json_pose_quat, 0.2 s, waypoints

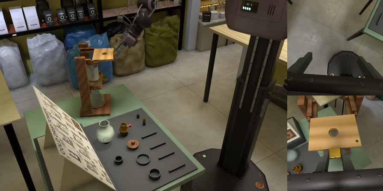R 297 -580 317, 43 -46 -78, -73 -68 0, 27. L 254 198 255, 34 -1 -94, 0 -100 1, 110. Base. Camera 1144 289 866, -64 -53 -56, -63 77 0
{"right": {"position": [0.297, -0.580, 0.317], "rotation": [0.134, 0.865, -0.374, 0.306], "gripper": 0.027}, "left": {"position": [0.254, 0.198, 0.255], "rotation": [0.003, 0.985, -0.001, 0.174], "gripper": 0.110}, "base": [0.000, 0.000, 0.000]}

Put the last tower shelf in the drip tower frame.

{"right": {"position": [0.300, -0.583, 0.317], "rotation": [0.133, 0.866, -0.372, 0.307], "gripper": 0.000}}
